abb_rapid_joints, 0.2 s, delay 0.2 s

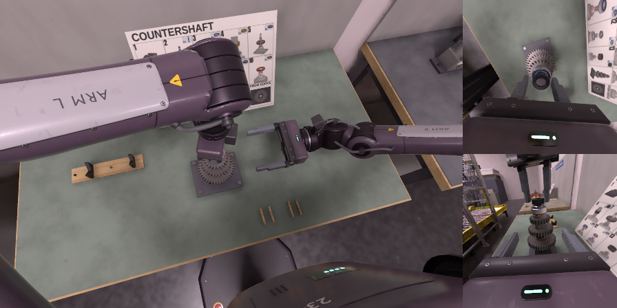R joints 73 61 -120 108 17 39 -121, 412 -43 1016, 6 99 -8, 100 -6 0, 90. L joints 120 24 -113 113 -70 21 65, 416 66 1076, 0 0 -100, 92 -38 0, 47. Torso joints 805. Base. Camera 222 103 1577, 33 -13 -94, -26 -96 5
T_ROB_R: MoveAbsJ [73.4,60.7,-120.2,107.6,17.1,39.4,-121.1], vmax, fine, tool0;
T_ROB_R: g_MoveTo 90.4;
T_ROB_L: MoveAbsJ [120.2,24.2,-113.1,113.2,-69.8,21.0,64.6], vmax, fine, tool0;
T_ROB_L: g_MoveTo 47.4;
Set_torso [804.7];
Set_base [0.0,0.0,0.0];

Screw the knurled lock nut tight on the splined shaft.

T_ROB_L: MoveAbsJ [118.9,24.4,-111.4,112.8,-71.5,20.4,111.4], vmax, fine, tool0;
Set_base [0.1,0.0,0.0];
